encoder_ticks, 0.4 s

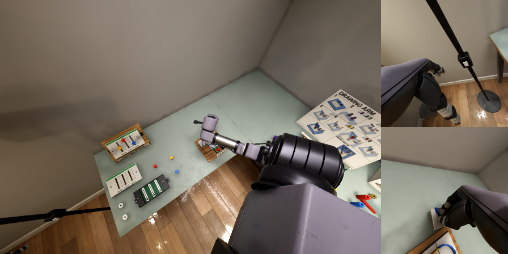R joints -17 25 98 -12 -78 89, 322 -507 64, -1 2 -100, 20 -98 -2, 0, tips 15 40 124, 21 56 125, 5 56 125, -12 41 58, -27 39 53. L joints 23 23 87 24 -73 -1, 592 425 213, 0 0 -100, -100 0 0, 96, tips 15 12 123, 26 -105 124, 5 -106 125, -16 -106 122, -40 -102 103. Torso joints 647. Base. Camera 193 -55 881, 24 -40 -88, -86 -52 0
1858,2331,3166,1910,1157,3058,0,15,40,124,21,56,125,5,56,125,-12,41,58,-27,39,53,2306,2313,3039,2317,1217,2035,96,15,12,123,26,-105,124,5,-106,125,-16,-106,122,-40,-102,103,647,0,0,2048

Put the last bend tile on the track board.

1752,2159,3292,1765,1177,2982,0,16,48,122,21,51,123,5,53,124,-12,43,56,-27,40,51,2306,2312,3039,2316,1218,2034,96,15,12,123,26,-105,124,5,-106,125,-16,-106,122,-40,-102,103,647,0,0,2048
